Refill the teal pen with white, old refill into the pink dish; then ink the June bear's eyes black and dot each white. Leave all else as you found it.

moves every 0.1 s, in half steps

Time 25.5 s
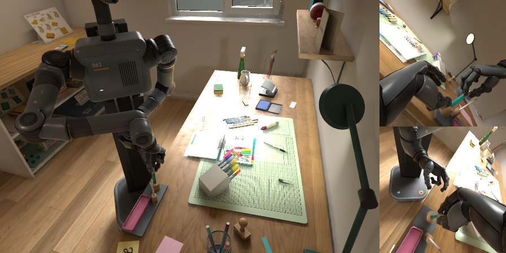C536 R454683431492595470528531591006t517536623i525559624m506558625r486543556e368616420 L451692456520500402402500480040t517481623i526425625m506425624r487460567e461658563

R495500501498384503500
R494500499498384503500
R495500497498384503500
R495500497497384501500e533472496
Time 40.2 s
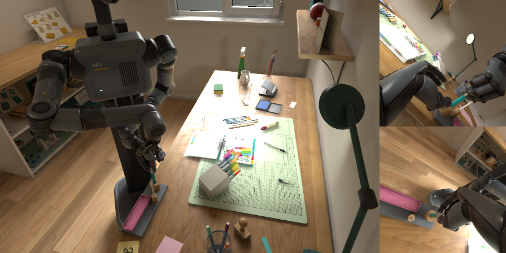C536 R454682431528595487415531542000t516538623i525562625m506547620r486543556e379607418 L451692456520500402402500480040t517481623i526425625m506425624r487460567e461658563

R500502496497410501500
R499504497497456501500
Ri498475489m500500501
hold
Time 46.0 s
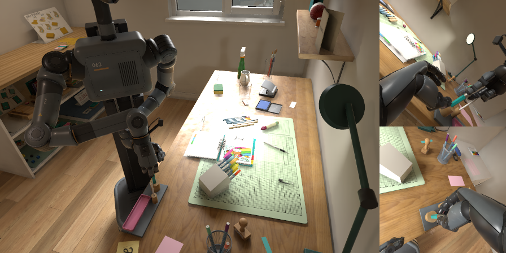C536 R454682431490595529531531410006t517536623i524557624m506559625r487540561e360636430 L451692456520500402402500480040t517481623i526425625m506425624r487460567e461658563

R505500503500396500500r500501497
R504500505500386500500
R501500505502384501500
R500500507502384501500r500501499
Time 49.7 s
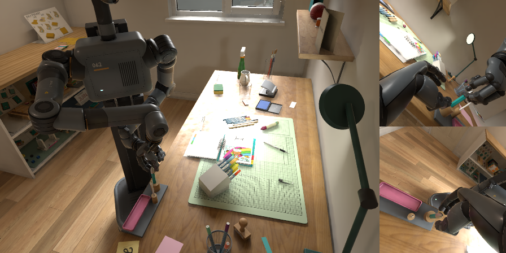C536 R454682431523596485419527552026t517526624i525568625m506568625r487540566e381607419 L451692456520500402402500480040t517481623i526425625m506425624r487460567e461658563

R502500501506608506500
R502500501507608504500
R503500499508608502500
R503500499509608501500e447514498
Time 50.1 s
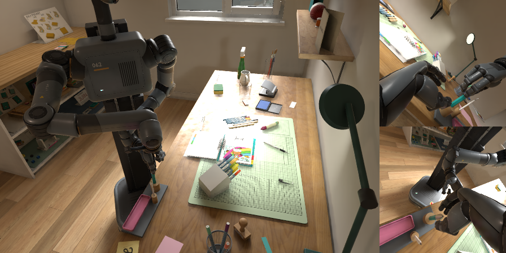C536 R454682431503598478483522596026t517526624i525568625m506568625r487540566e375612419 L451692456520500402402500480040t517481623i526425625m506425624r487460567e461658563

R503500499508608498500
R501498498508606495500
R501500498506606494500
R502500497506608494500e427510509
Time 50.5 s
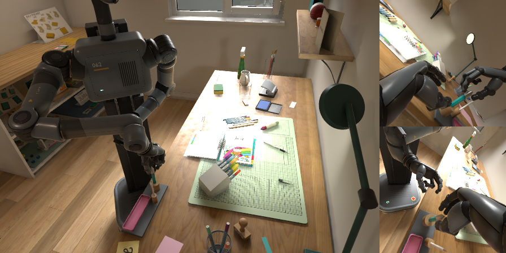C536 R454682431490599487559517579026t517526624i525568625m506568625r487540566e361615420 L451692456520500402402500480040t517481623i526425625m506425624r487460567e461658563

R501500498505608491500
R498498499504608490500
R498500499502606492500
R500500500501606491500
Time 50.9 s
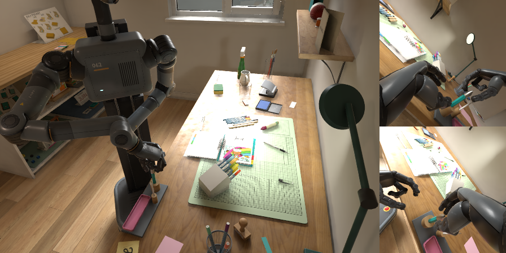C536 R454682431488599500599512511026t517526624i525568625m506568625r487540566e347621424 L451692456520500402402500480040t517481623i526425625m506425624r487460567e461658563

R500500500496608491500
R499500502496608491500
R499500502494608491500
R500498500491608495500
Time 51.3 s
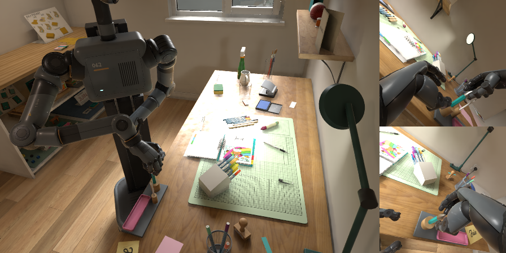C536 R454682431495600505583507444026t517526624i525568625m506568625r487540566e347638434 L451692456520500402402500480040t517481623i526425625m506425624r487460567e461658563

R500498500492610498500
R500498500492602498500
R501498503494564499500
R501498503495522501500
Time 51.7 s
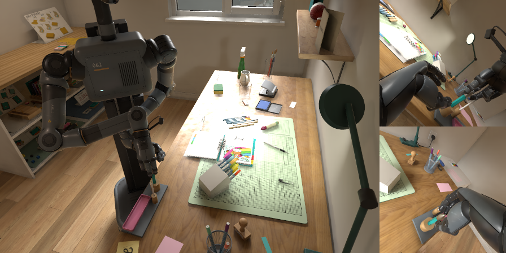C536 R455682431501600501519501402026t517526624i525568625m506568625r487540566e361651444 L451692456520500402402500480040t517481623i526425625m506425624r487460567e461658563

hold
hold
Rt500503500i500497500m500497500
Rt500505500i500495500m500495500
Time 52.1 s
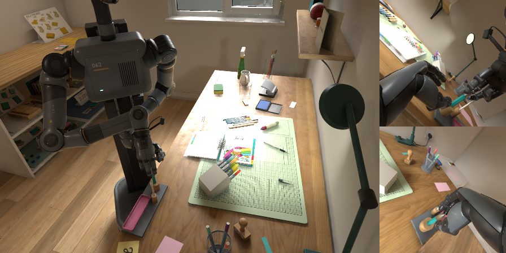C536 R454682431500600500518500402025t517526624i525568625m506568625r487540566e361651444 L451692456520500402402500480040t517481623i526425625m506425624r487460567e461658563

Ri500495500m500495500
Rt500504500i500495500m500495500
Rt500504500i500495500m500495500
Rt500504500i500495500m500495500
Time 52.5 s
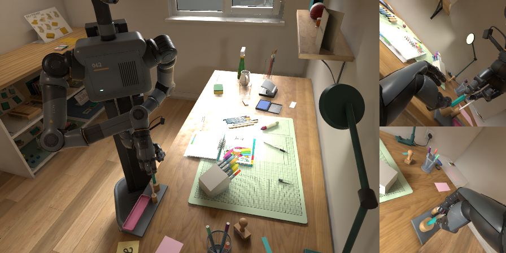C536 R455682431500600500518500402013t517532624i525561625m506561625r487540566e361651444 L451692456520500402402500480040t517481623i526425625m506425624r487460567e461658563

Rt500504500i499495500m500495500
Rt500499500m500494500
Rt500505499i500497499m500498499
Rt501516494i499493497m500495496r500500498
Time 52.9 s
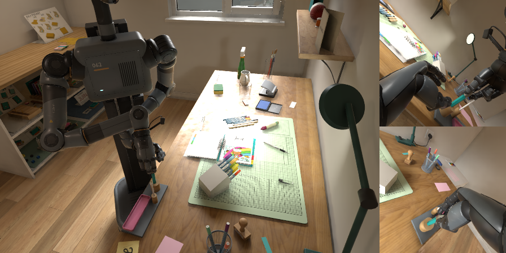C536 R455682431500600500518500402009t517531624i524558625m506557625r487540566e361651444 L451692456520500402402500480040t517481623i526425625m506425624r487460567e461658563

Rt503526490i499490496m500492495r500500497
Rt504526489i499489495m500490494
Ri499487495m500489495r500500497
Rt504523491r500500497
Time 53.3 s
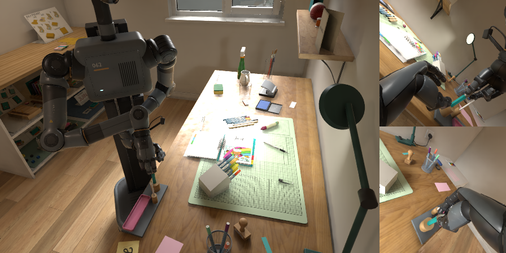C536 R455682431500600500518500402005t517536623i524557624m506557624r487540564e361651444 L451692456520500402402500480040t517481623i526425625m506425624r487460567e461658563

R500500500500492500500r500500497e491490492
R500500500500452500500r500500497e454470472
R500500500500408500500
R499500502502388501500r500501497
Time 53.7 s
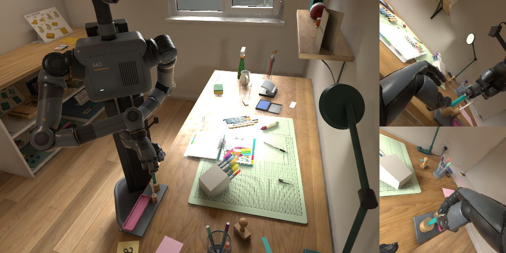C536 R455682431500600500551500414005t517536623i524557625m506557624r487540559e353645439 L451692456520500402402500480040t517481623i526425625m506425624r487460567e461658563

R499500502502384501500e424416451
R502500501500382500500
R502500501501384498500r500501499
R500498500503396499500
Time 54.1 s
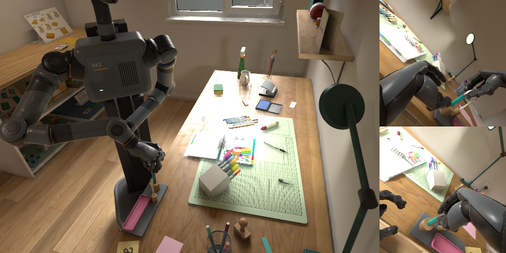C536 R455682431499600499596501473004t517536623i524557625m506556624r487541557e342625428 L451692456520500402402500480040t517481623i526425625m506425624r487460567e461658563

R500498500503408499500
R500500500501414498500
R501500498500414500500
R500500500501414503500
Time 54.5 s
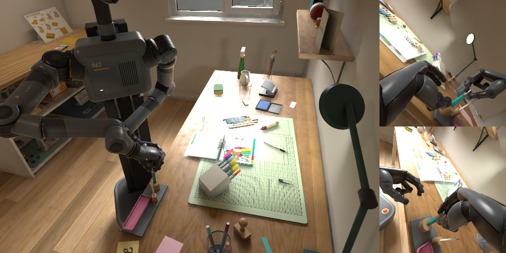C536 R454682431500600499588501548004t517536623i524557625m506556624r487542557e349609419 L451692456520500402402500480040t517481623i526425625m506425624r487460567e461658563

R502500501502406501500
R501500503502394501500
R501500503502384501500
R501500503501382503500
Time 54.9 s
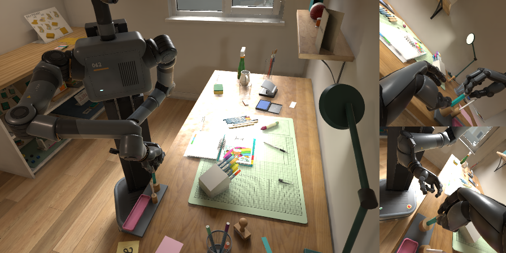C536 R454682431501600499530500595004t517536623i524557625m506556624r487542557e366610418 L451692456520500402402500480040t517481623i526425625m506425624r487460567e461658563

R501500503501382503500e610500511
R501500503499382502500
R501498503499412502500
R501494503501460503500e534488506
